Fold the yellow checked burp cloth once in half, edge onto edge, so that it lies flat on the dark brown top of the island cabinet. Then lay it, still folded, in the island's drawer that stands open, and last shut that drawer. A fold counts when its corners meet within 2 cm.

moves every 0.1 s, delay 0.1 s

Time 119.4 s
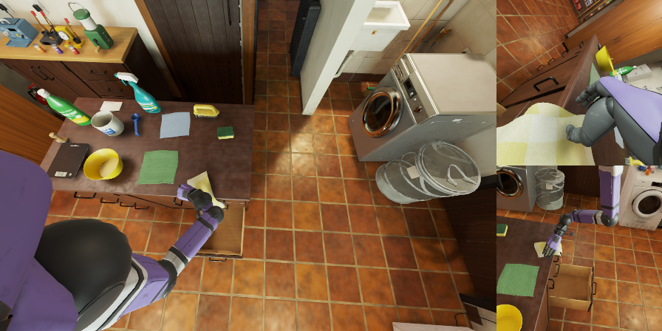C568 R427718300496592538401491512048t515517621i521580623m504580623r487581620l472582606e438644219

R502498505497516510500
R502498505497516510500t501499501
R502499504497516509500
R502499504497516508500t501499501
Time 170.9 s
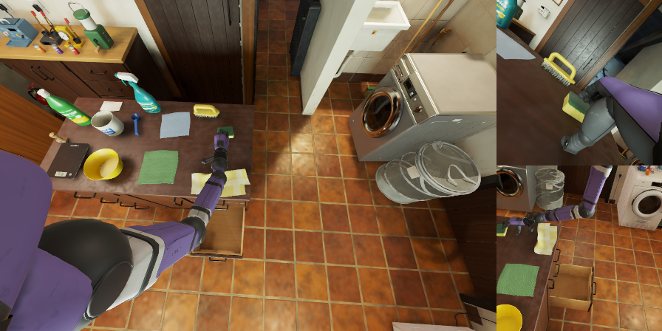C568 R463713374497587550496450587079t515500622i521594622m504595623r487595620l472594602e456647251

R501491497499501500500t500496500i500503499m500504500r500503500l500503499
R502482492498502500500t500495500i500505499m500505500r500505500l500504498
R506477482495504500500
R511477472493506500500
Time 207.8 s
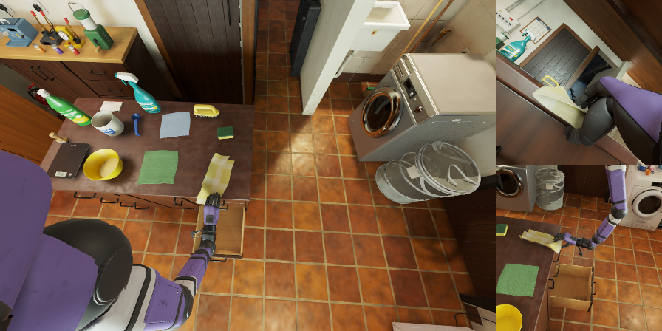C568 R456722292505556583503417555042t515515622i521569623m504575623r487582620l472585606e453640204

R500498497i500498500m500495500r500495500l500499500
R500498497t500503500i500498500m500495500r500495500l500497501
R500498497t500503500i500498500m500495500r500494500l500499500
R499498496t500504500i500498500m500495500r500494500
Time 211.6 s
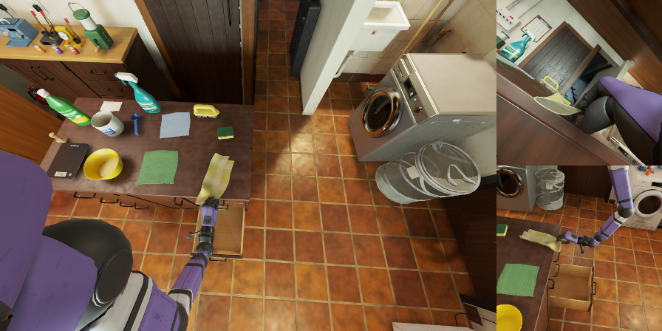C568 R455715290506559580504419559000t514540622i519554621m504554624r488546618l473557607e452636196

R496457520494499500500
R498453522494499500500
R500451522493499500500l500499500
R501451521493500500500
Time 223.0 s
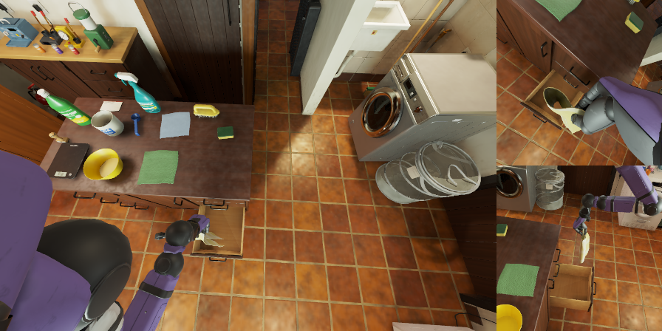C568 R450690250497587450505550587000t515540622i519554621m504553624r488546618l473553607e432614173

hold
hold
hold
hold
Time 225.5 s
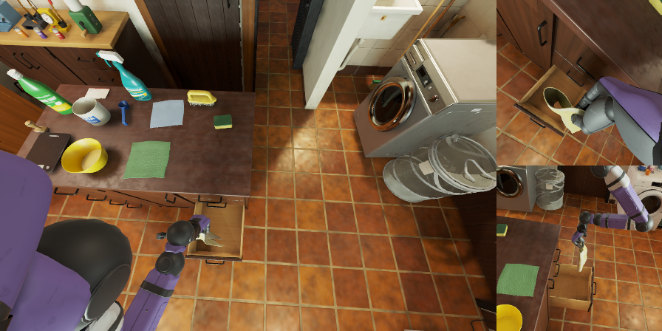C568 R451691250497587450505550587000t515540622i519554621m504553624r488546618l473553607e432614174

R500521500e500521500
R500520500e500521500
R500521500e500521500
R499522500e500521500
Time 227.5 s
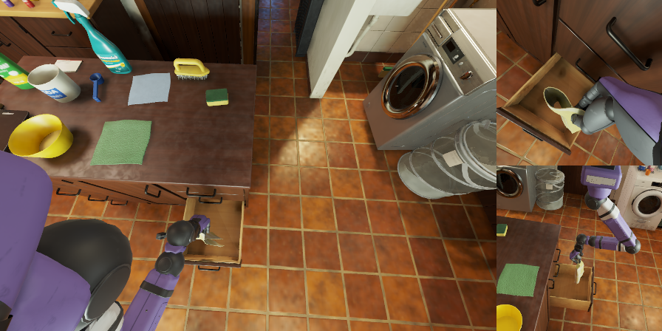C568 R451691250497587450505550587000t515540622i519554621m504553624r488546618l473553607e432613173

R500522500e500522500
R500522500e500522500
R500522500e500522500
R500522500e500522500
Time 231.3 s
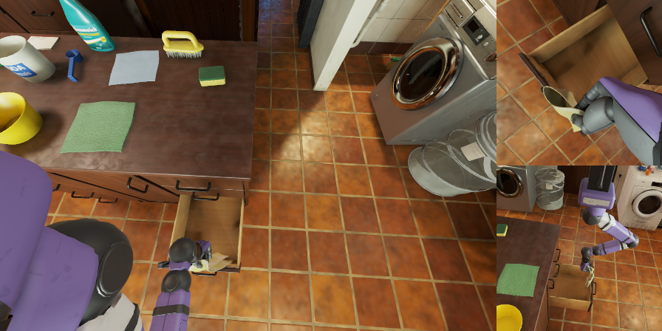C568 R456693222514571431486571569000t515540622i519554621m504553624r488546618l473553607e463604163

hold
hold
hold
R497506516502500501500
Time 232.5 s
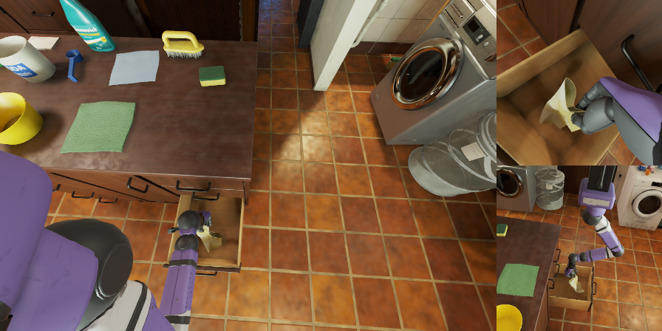C568 R449715257508585447486553583000t515540622i519554621m504553624r488546618l473553607e458628184

R497556536517503502500
R496553539519503503500
R497552540521502503500
R498550543519502502500
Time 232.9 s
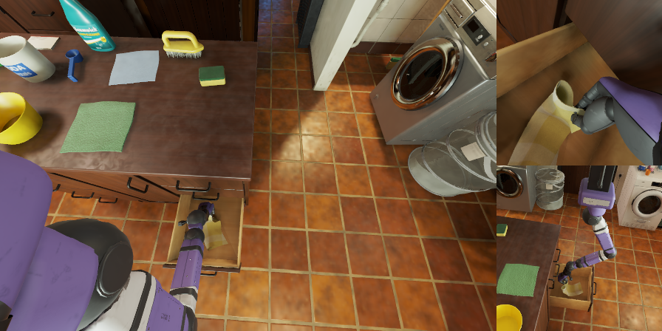C568 R446742276503596471489529595000t515540622i519554621m504553624r488546618l473553607e457638199

R498547544516503501500
R499538541513502501500
R499528530511501501500
R500516515507501500500
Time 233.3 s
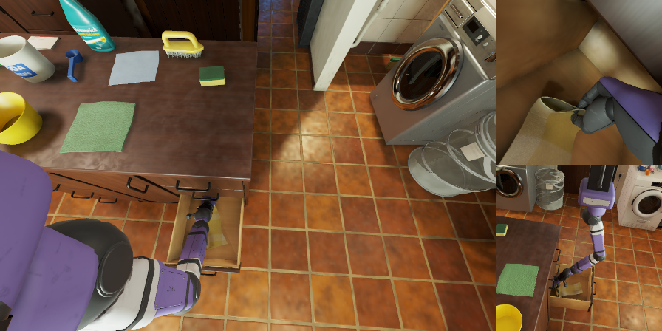C568 R445760294500600492491508599000t515540622i519554621m504553624r488546618l473553607e456645218

hold
hold
hold
hold
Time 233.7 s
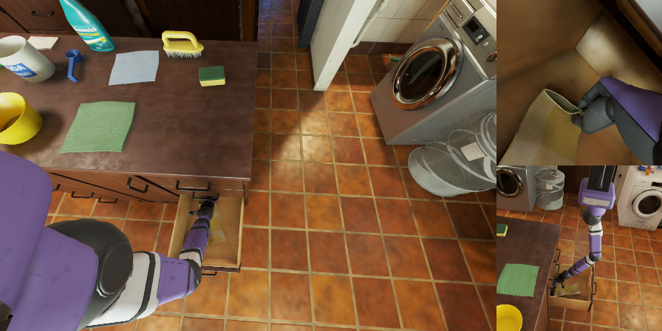C568 R445762297501600496491504600000t515540622i519554621m504553624r488546618l473553607e456645220

R500496495
R501490490499500500500
R501479480495500500500
R501469474491499500500
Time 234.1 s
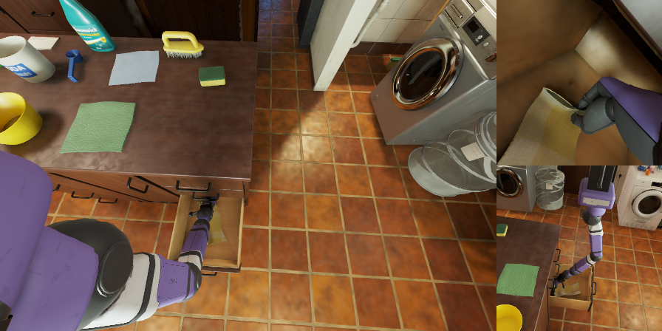C568 R445760295501600496491504600000t515540622i519554621m504553624r488546618l473553607e457644217

R502460468487498499500
R503455464484499498500
R502453462483498498500
R503454461483498498500
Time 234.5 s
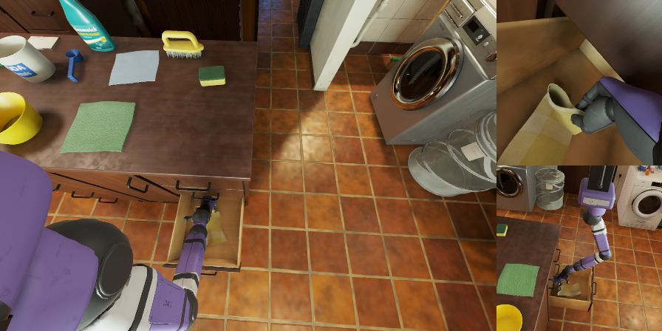C568 R446745282502598479490521597000t515540622i519554621m504553624r488546618l473553607e458638200

R502457462484498498500
R503462466485498498500
R503472473488498499500
R502481482491499499500
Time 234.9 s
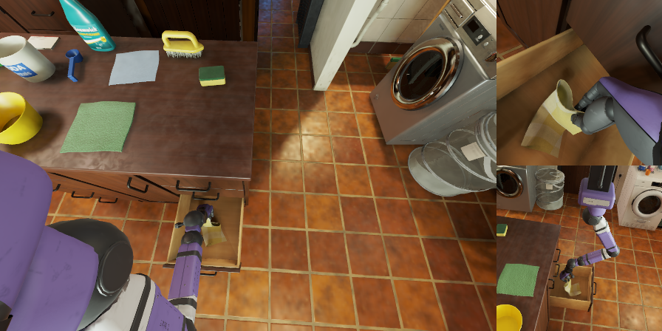C568 R448726265506591458489542590000t515540622i519554621m504553623r488546618l473553607e460631188

R501490490494500499500
hold
hold
hold
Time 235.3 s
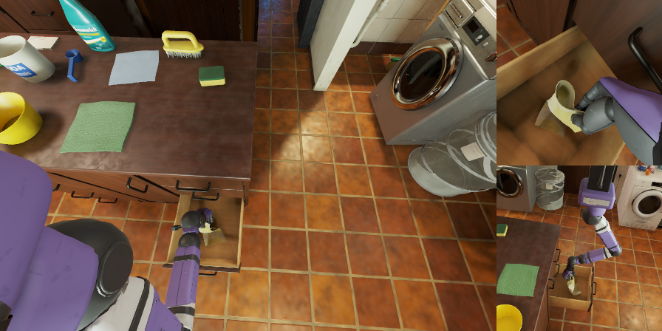C568 R448721260507587451489550586000t515540622i519554621m504553623r488546618l473553607e460629186

hold
hold
hold
hold
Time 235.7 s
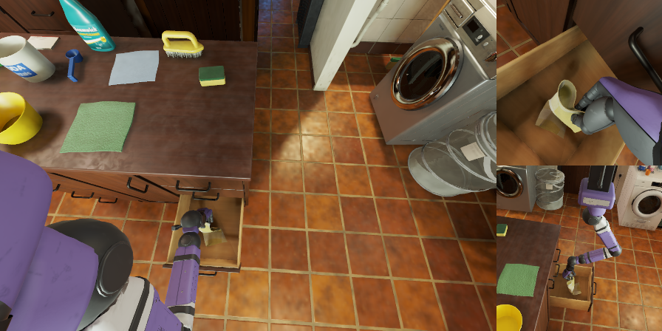C568 R448721260507587450489550586000t515540622i519554621m504553623r488546618l473553607e460629186

hold
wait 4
R499507507503500501500
R498515514506500501500
R496525524510501501500
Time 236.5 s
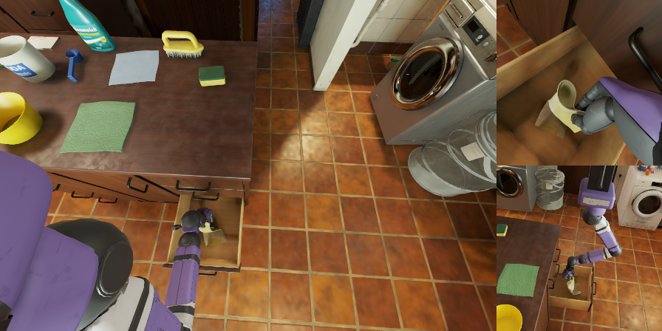C568 R448723262506588453488548587000t515540622i519554621m504553623r488546618l473553607e459630188

R498533531513502502500
R498540535515502502500
R495544537517502502500
R498547538518502502500
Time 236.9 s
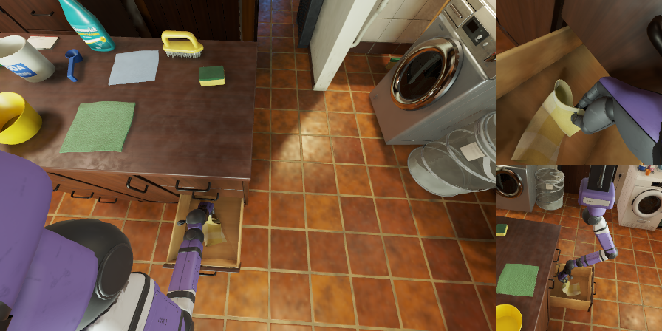C568 R446738275503595469489531595000t515540622i519554621m504553623r488546618l473553607e458636197

R499546538517502502500
R497542535515501501500
R498536531512501501500
R500527523507501501500
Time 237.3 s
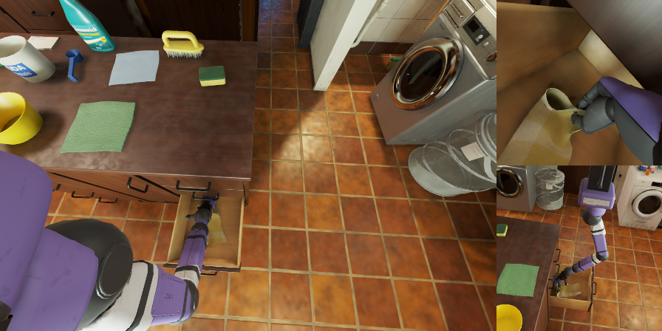C568 R446754290501599489491511599000t515540622i519554621m504553624r488546618l473553607e457642210

R499517515504501500500
R499508507
R500502502501500500500
R500500500
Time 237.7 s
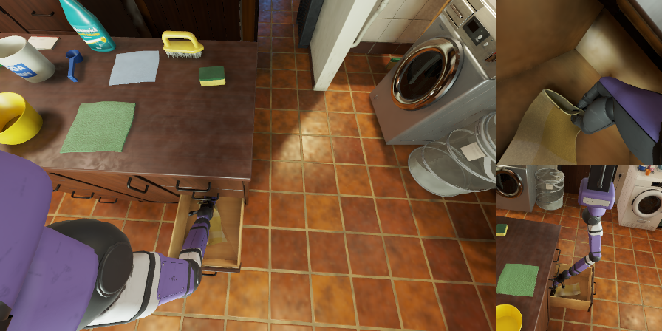C568 R445763297501600496492504600000t515540622i519554621m504553624r488546618l473553607e456645220

hold
hold
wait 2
R500501502501498500500
R499501504503495500500
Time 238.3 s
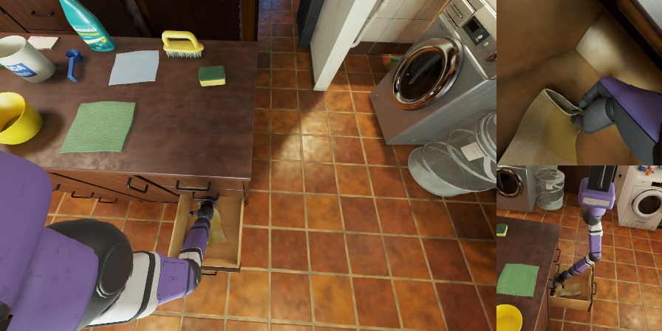C568 R445763297500600496492504600000t515540622i519554621m504553624r488546618l473553607e456645221

R498501506505493501500
R498502506505492501500
R499502506504493501500
R500501505503495501500
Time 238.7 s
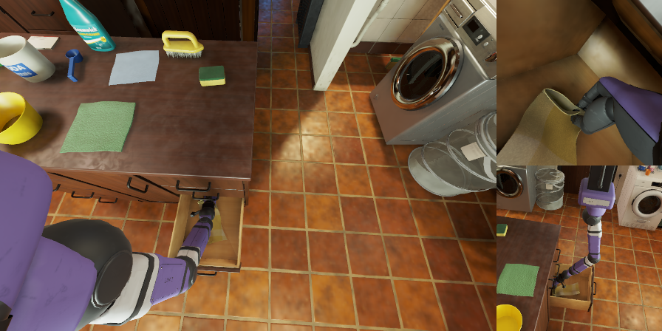C568 R445763299500600502483498598000t515540622i519554621m504553624r488546618l473553607e452646223

R500500503502497501500
hold
hold
hold
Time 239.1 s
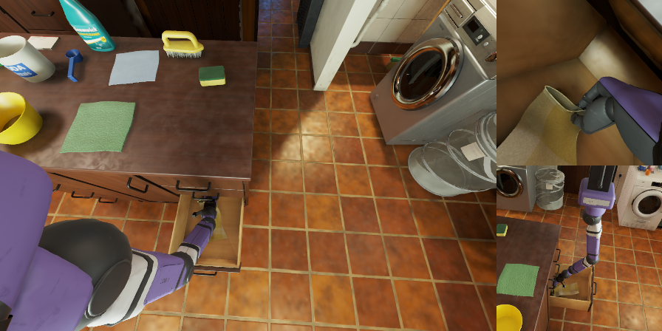C568 R445763300499600505478495597000t515540622i519554621m504553624r488546618l473553607e450646225

Rt503523489
Rt502515493i501493498m500498498r499506501l499504501
Rt501499498i502506501m500508499r499514502l498510501
Rt500488499i501514502m500514499r499519501l499516501
Rt500485500i501515502m500514500r500514500l500511500
Rt500487501m500510500r501507499l502505500
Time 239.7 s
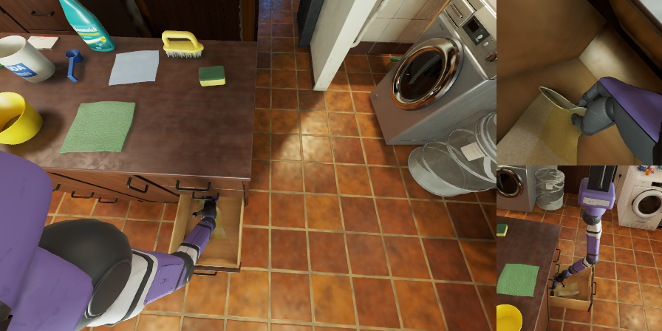C568 R445763301499600505478495597013t515534621i521563623m504563623r487561620l471565608e450646225

Rt500495501i500504500m500504500r500506500l501504500
Rl500504500
hold
Rl500502500
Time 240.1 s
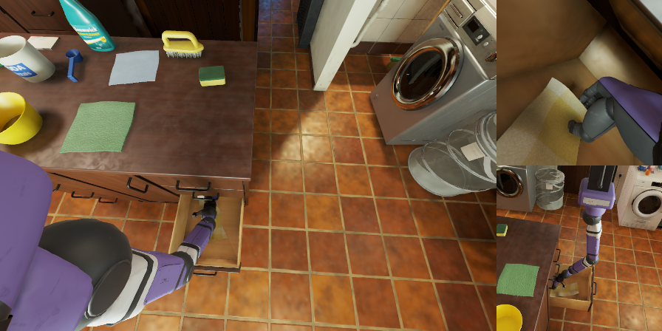C568 R445763301499600505478495597028t515526622i521570623m504569623r487569620l472571608e450646225

hold
Rl500501500
R499500500501500500500
R498497500502500500500
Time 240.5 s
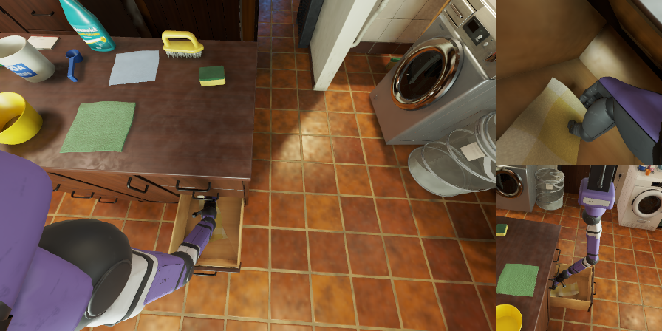C568 R445763301499600505478495597028t515526622i521570623m504569623r487569620l472572608e450646225

R496493499504500501500
R492487497508501502500
R490482492512502502500
R491477481511503502500
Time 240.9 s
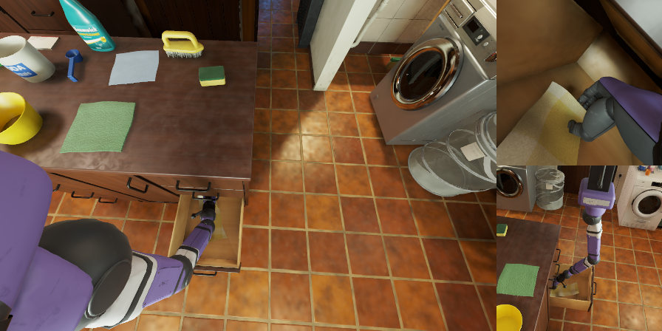C568 R442759300497599513479486597028t515526622i521570623m504569623r487569620l472572608e449645219

R495473471507504502500
R501471463498505500500
R508472457489505498500
R514476452482506497500
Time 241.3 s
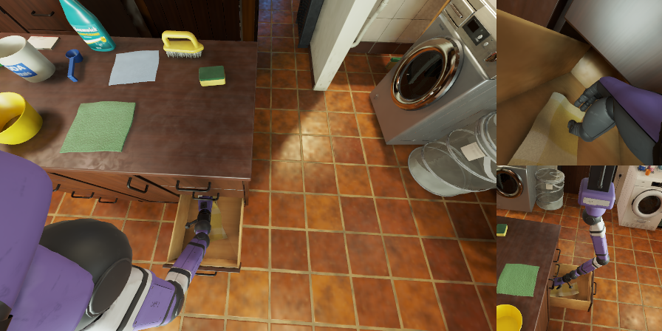C568 R441749290497598519484480597028t515526622i521570623m504569623r487569620l472572608e446640204

R517481450478507497500
R515487451475506498500
R512493453474505498500
R512500460476504498500
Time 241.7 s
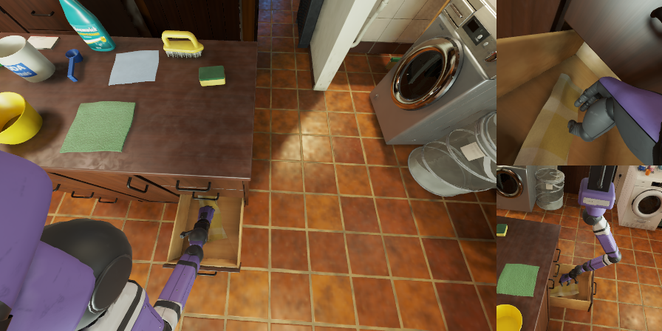C568 R446741268500599490492510599028t515526622i521570623m504569623r487569620l472572608e448630187

R505504468480503499500
R502506478485501499500e494503504
R504505486490500499500e493503505
R501503493495500500500
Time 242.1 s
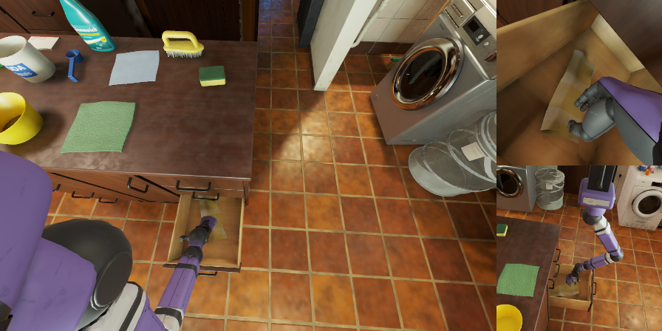C568 R449742253501593462497538592028t515526622i521570623m504569623r487569620l472572608e448629185

R500501498498500500500
hold
hold
hold
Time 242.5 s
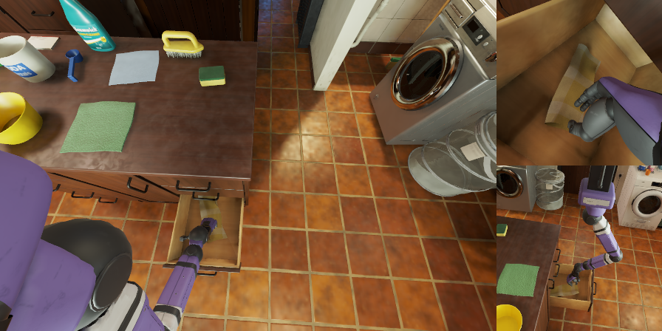C568 R450742251501591458497542591028t515526622i521570623m504569623r487569620l472572608e447629186

hold
R499501500500504501500
R498502500499509502500
R497504499498515503500
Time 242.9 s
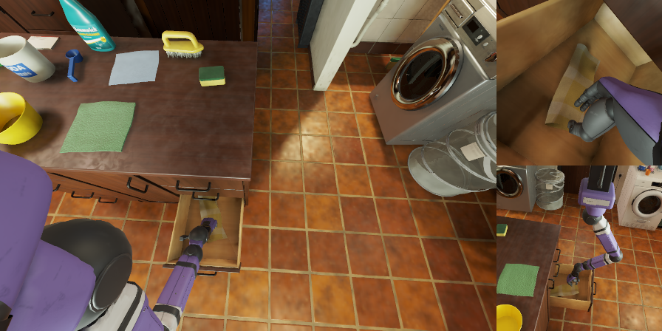C568 R449743251499591458500542591028t515526622i521570623m504569623r487569620l472572608e447629186

R496505498498520504500
R495506497497524505500
R495507496496527505500
R496508497496528505500e484503509
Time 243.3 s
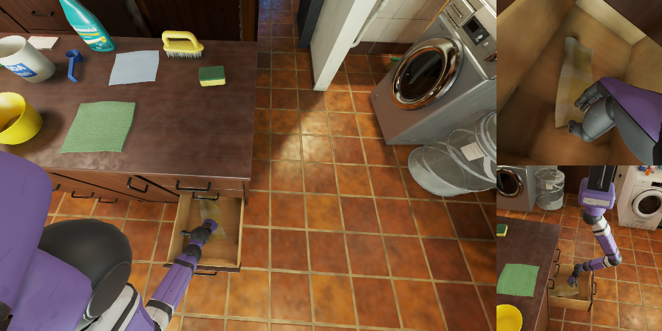C568 R447745250480588457524547585028t515526622i521570623m504569623r487569620l472572608e439630189

R496509496496529505500e497503505
R497509494495529504500e519503498
R498510494494528504500e526503497
R499510494494528503500e523504499
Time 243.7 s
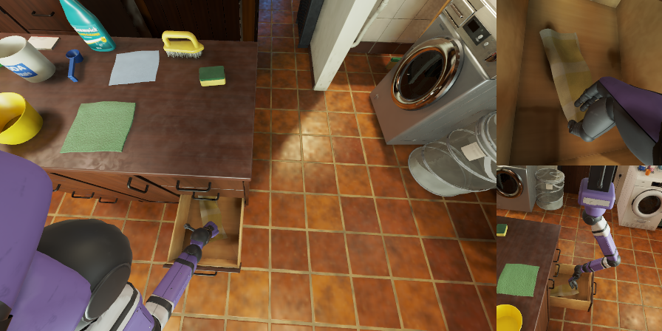C568 R444748249458583465553554565028t515526622i521570623m504569623r487569620l472572608e438631191

R498511494494528502500e516503501
R498511492494526502500e513503502
R500510492495523501500e509503503
R500508494496518501500e507502503
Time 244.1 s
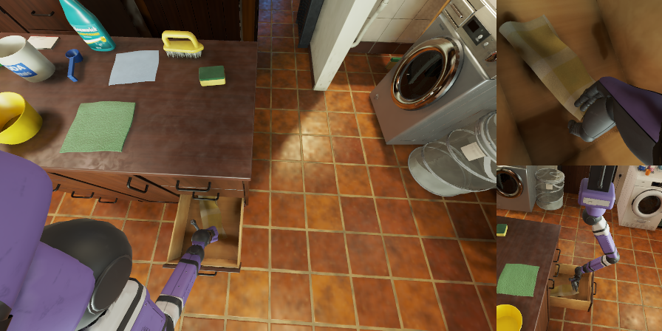C568 R443753246442579479572561533028t515526622i521570623m504569623r487569620l472572608e446633191

R500506496497512500500e505502502
R500503498498506500500e503501502
hold
hold
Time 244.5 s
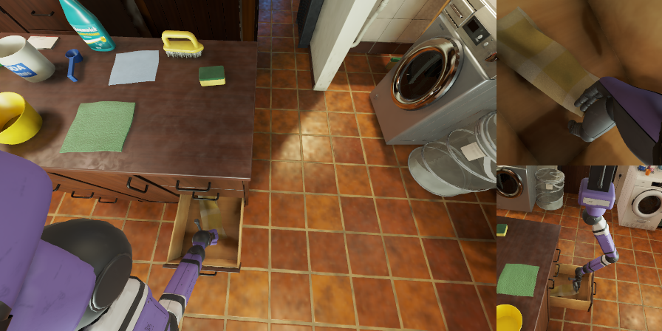C568 R443755245440578483575562522028t515526622i521570623m504569623r487569620l472572608e448633192

hold
hold
R501502500e495501502
R501505500e489502504
R500506501e484503507
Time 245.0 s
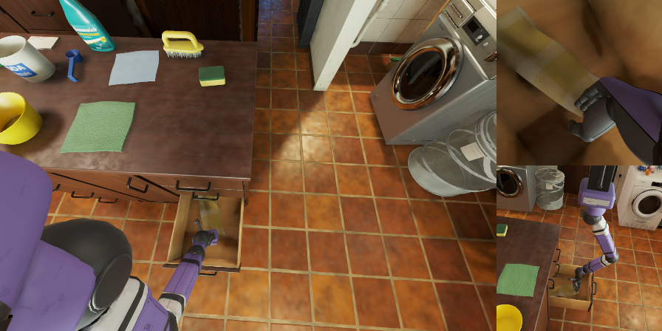C568 R443756245440578483575562522028t515526622i521570623m504569623r487569620l472572608e447633192

R500505501e480502508
R501505500e477502510
R501506500e476502512
R502506501e476503515
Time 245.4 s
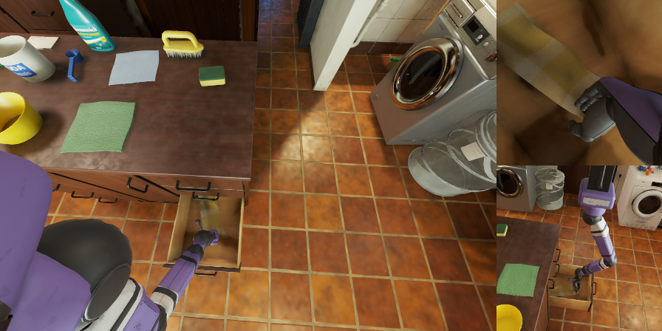C568 R443758245440578483575563522028t515526622i521570623m504569623r487569620l472572608e439634196

R502506501e477503516
R502505500e479502516
R502505499e481502516
R502506500e484502517
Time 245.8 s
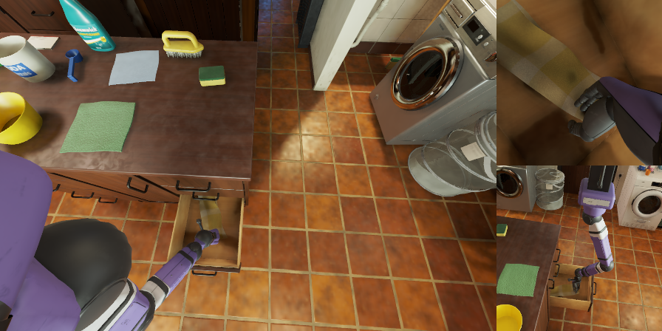C568 R444760245440578483575563522028t515526622i521570623m504569623r487569620l472572608e429636202

R502506501e487503517
R501506500500500500500e489502516
R501505499e491502514
R501506499e493503513
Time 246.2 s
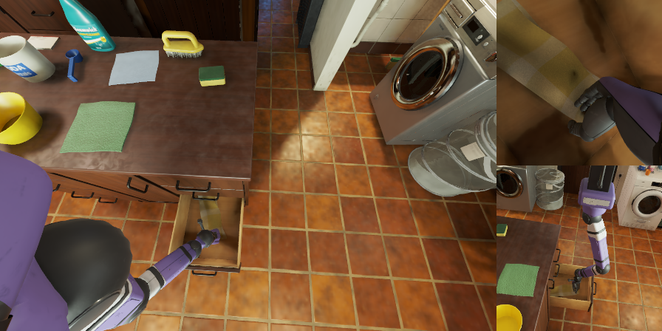C568 R445763245440578483575562523027t515526622i521568623m504568623r487569620l472572608e423637211

R499499499e501500498
hold
Rm500502501
hold
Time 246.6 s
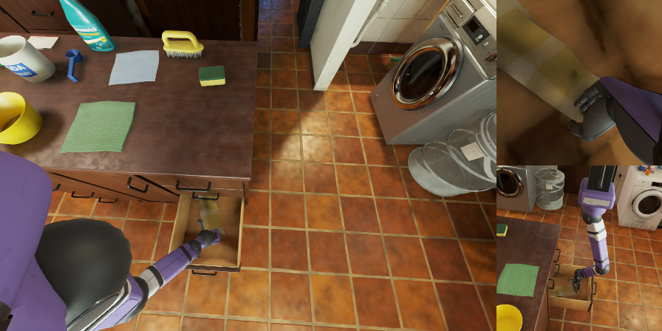C568 R445763245440578483575562522028t515526622i521569623m504569623r487569620l472572608e423637210

hold
hold
R500494500
R500487500e489494496
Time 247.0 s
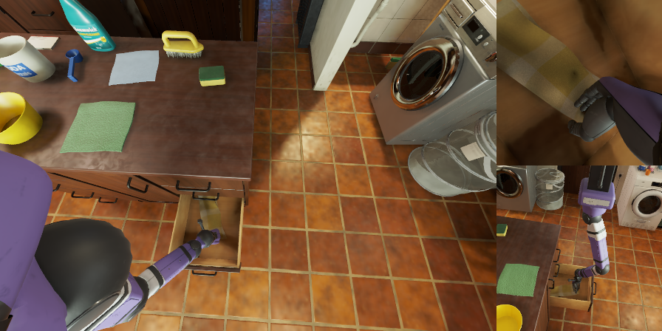C568 R445762245440578483575562522028t515526622i521569623m504569623r487569620l472572608e423637210

R500477499e482490493
R499472501e481488491
R500480500e488491493
hold
